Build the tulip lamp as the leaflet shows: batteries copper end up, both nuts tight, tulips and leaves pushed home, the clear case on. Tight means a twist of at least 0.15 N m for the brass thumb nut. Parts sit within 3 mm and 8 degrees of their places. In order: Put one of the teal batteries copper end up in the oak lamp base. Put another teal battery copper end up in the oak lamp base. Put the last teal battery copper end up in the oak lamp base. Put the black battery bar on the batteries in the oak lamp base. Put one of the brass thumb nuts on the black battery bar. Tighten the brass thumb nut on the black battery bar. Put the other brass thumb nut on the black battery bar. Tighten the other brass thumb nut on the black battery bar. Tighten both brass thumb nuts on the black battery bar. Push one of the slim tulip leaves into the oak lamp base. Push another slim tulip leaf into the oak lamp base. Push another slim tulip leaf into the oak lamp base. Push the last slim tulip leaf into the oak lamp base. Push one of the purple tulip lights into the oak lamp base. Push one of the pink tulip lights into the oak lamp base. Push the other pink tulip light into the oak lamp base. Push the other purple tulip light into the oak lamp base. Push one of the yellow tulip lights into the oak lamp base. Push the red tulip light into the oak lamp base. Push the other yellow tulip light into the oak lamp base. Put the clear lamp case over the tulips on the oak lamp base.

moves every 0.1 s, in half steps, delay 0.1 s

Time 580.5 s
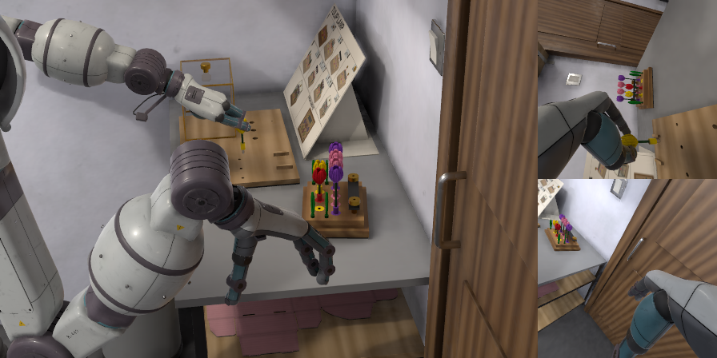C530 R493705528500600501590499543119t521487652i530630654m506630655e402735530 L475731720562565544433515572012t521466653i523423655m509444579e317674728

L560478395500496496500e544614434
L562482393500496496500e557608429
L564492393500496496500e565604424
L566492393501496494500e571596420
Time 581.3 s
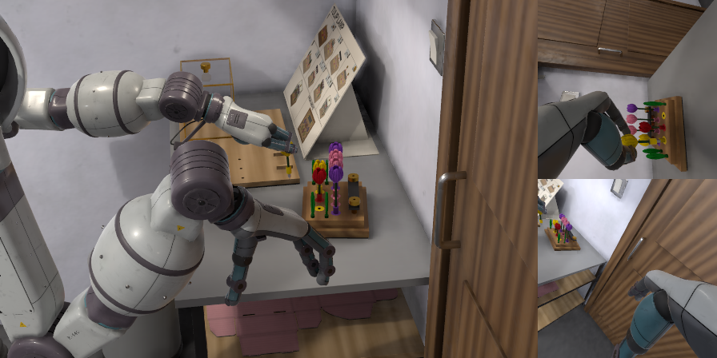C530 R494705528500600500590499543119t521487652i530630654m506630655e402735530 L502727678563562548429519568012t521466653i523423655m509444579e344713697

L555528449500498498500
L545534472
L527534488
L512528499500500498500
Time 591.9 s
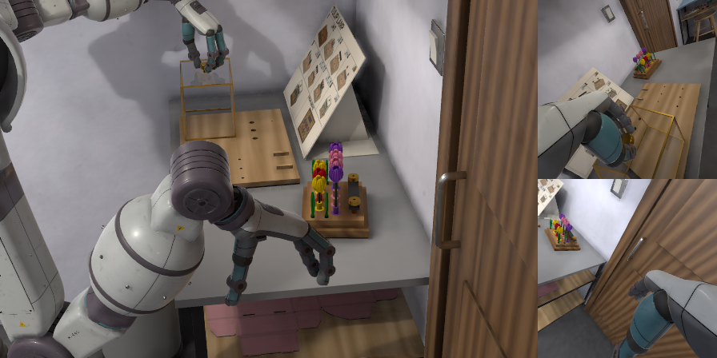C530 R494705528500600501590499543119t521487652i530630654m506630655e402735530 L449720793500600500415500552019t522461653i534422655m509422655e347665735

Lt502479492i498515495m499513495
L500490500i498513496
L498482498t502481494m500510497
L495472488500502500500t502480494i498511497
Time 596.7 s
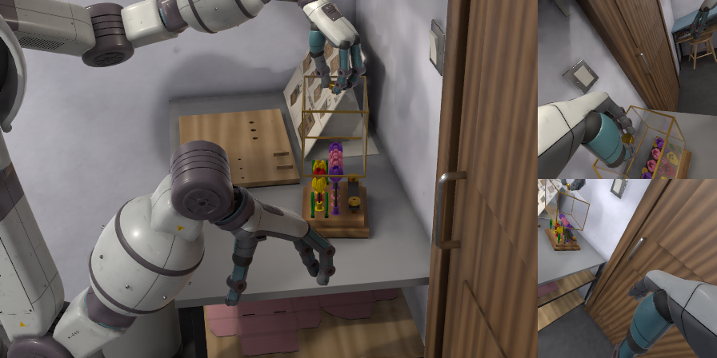C530 R494705528500600501590499543119t521487652i530630654m506630655e402735530 L526690678500600500423500564015t521460653i534426655m508425654e402670710

L500566500e484524497
L498570500
L498568500
L498562500
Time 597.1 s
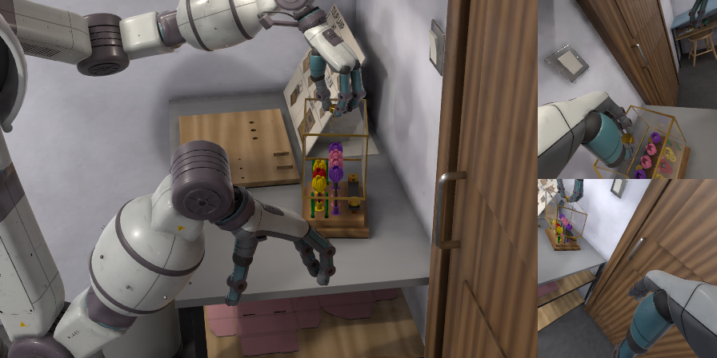C530 R494705528500600501590499543119t521487652i530630654m506630655e402735530 L526704678500600500423500564015t521460653i534426655m508425654e399676709

L500548498
L500532500
L500518500
L498508500
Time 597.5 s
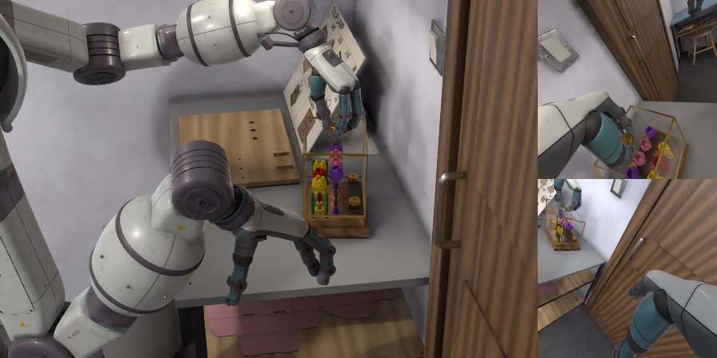C530 R494705528500600501590499543119t521487652i530630654m506630655e402735530 L526713678500600500423500564015t521460653i534426655m508425654e398679707

hold
hold
L500496500
hold
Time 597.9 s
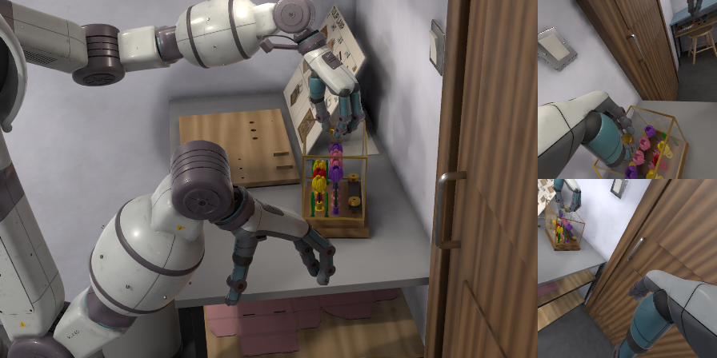C530 R494705528500600501590499543119t521487652i530630654m506630655e402735530 L525713678500600500423500564015t521460653i534426655m508425654e398680707

hold
L500498500500498500500
L502500500
L502504500
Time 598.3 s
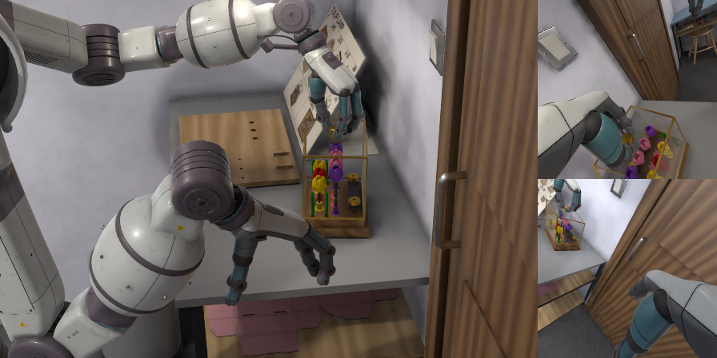C530 R494705528500600501590499543119t521487652i530630654m506630655e402735530 L526714678500600500422500563015t521460653i534426655m508425654e398680707

L502504498
L500504498
L500504500
L500506500
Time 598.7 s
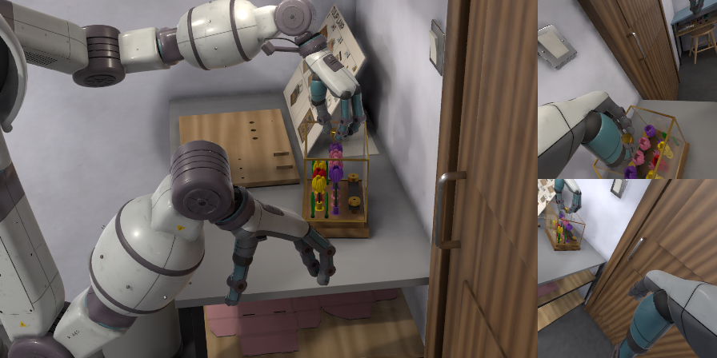C530 R494705528500600501590499543119t521487652i530630654m506630655e402735530 L526715678500600500422500563015t521460653i534426655m508425654e398680707

L500506500
L498508500
L498508500
L498510500
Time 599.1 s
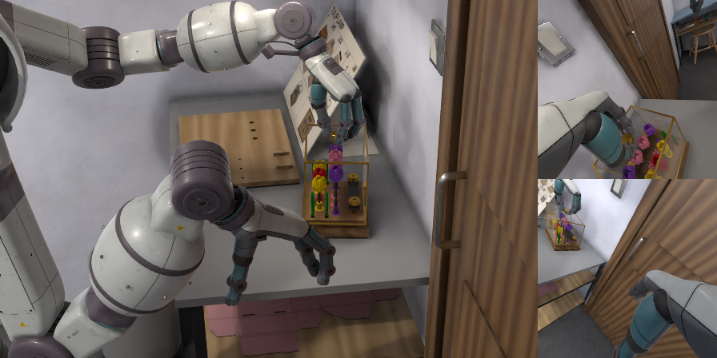C530 R494705528500600501590499543119t521487652i530630654m506630655e402735530 L526717678500600500422500563015t521460653i534426655m508425654e398681706

L500508500
L500506500
L500504500
L500504500
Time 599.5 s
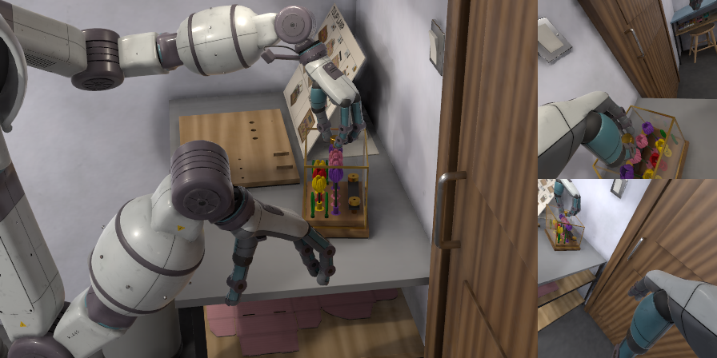C530 R494705528500600501590499543119t521487652i530630654m506630655e402735530 L526719678500600500422500563015t521460653i534426655m508425654e398682706

L500504500
hold
L500498500
hold
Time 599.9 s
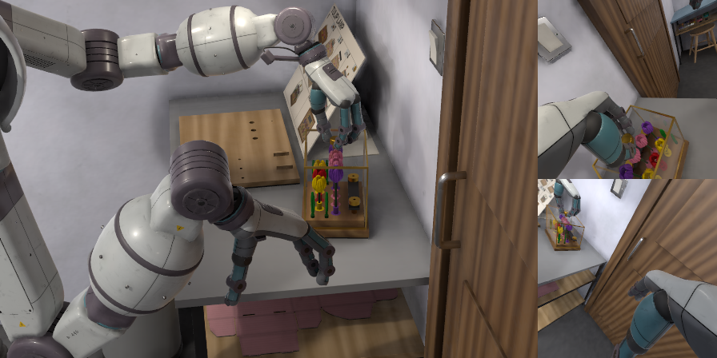C530 R493705528500600501590499543119t521487652i530630654m506630655e402735530 L526720678500600500422500563015t521461653i534426655m508425654e397682706

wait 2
Li497512496
hold
L500500500t502480494i498511496m500509496
Lt501491497i500505498m500504498
L500502500t501500500i501500500m499500500
Lt500501500i500499500m500499500
L502500500i500499500
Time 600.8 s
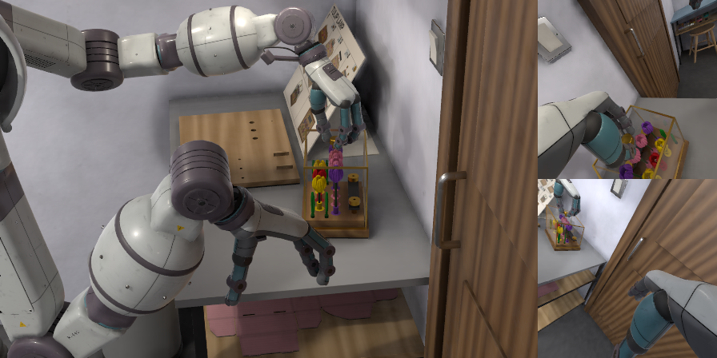C530 R493705528500600501590499543119t521487652i530630654m506630655e402735530 L526720678500600500422500563018t521463653i534425655m508424654e397682706

L500492500t500500499i500499500m500499500
L500484500t500501500i500498500m500498500
L496472500t500505500i500493500m500493500
L488464497t500510500i500490500m501490500
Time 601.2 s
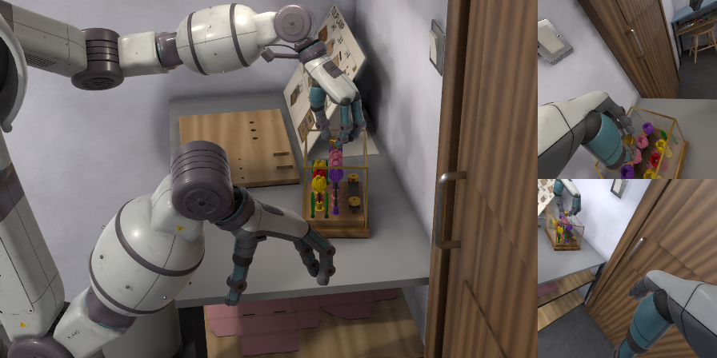C530 R494705528500600501590499543119t521487652i530630654m506630655e402735530 L526717678500600500422500563022t521464653i534422655m508421654e398681706

L474460494t500511500i500488500m501489500
L461458488t500511500i500488500m500489500
L453458488t500509500i500490500m500490500
L453458488t500505500
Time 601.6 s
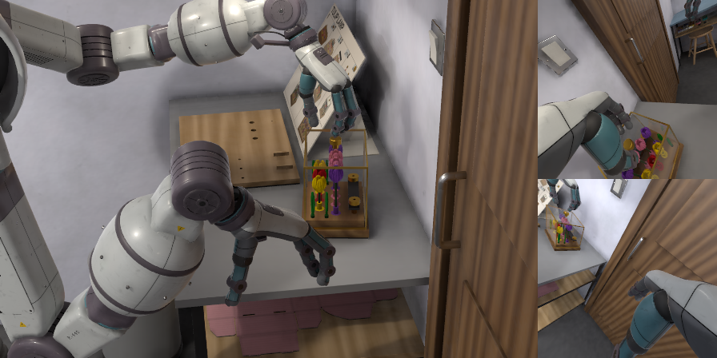C530 R494705528500600501590499543119t521487652i530630654m506630655e402735530 L519708676501600500422500563049t521477653i534408655m509408654e393680710

L459464488
L467474489
L480484494
hold
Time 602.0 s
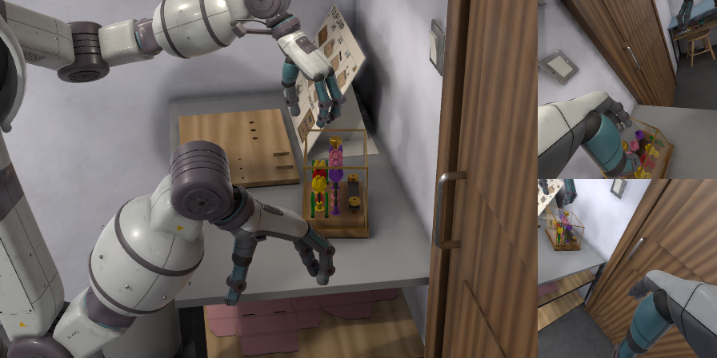C530 R493705528500600501590499543119t521487652i530630654m506630655e402735530 L511702674501600500422500563055t521480653i534405655m509404655e388680714

L500498500
hold
hold
hold
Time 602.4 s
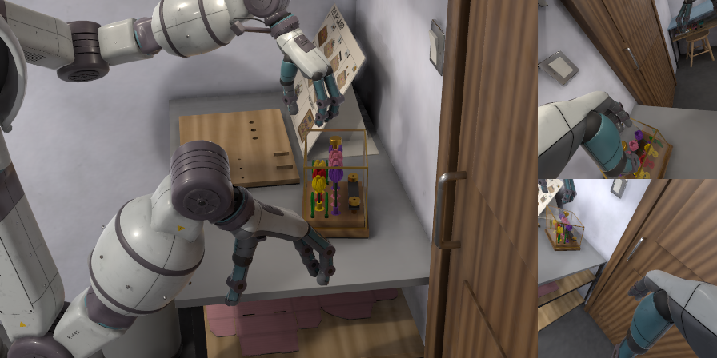C530 R494705528500600501590499543119t521487652i530630654m506630655e402735530 L512702674500600500422500563055t521480653i534405655m509404655e388680714

hold
hold
hold
hold
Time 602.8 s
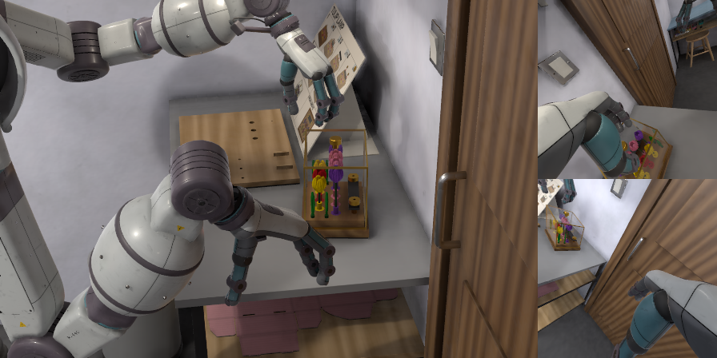C530 R494705528500600501590499543119t521487652i530630654m506630655e402735530 L511702674500600500422500563055t521480653i534405655m509404655e388680714

hold
hold
hold
hold
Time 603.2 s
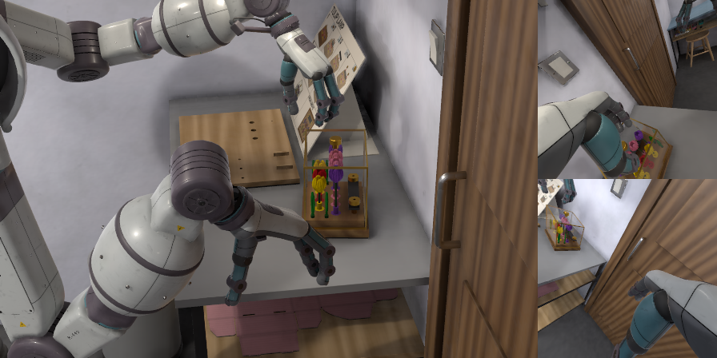C530 R494705528500600501590499543119t521487652i530630654m506630655e402735530 L511702674500600500422500563055t521480653i534405655m509404655e388680714

done
